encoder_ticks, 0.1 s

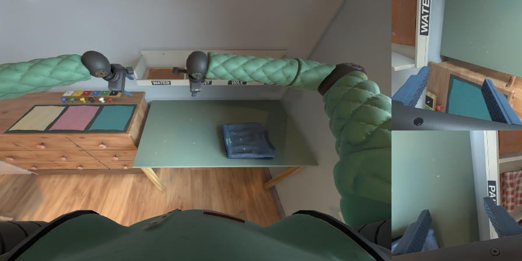R joints 83 33 -86 119 51 -84 -10, 740 19 1217, 57 11 -82, 81 10 57, 77. L joints 94 71 -98 124 62 -61 -36, 745 350 1216, 57 -10 -82, -81 8 -58, 77. Torso joints 869. Base. Head 0 52. Camera 140 4 1620, 61 0 -79, 0 -100 0
2998,2419,1073,3408,2629,1090,1931,77,3115,2853,938,3454,2749,1350,1642,77,869,0,0,2048,2048,2638

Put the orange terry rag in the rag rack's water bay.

2979,2455,1060,3469,2586,1084,1958,81,3093,2884,934,3500,2703,1360,1670,81,869,0,0,2048,2048,2638
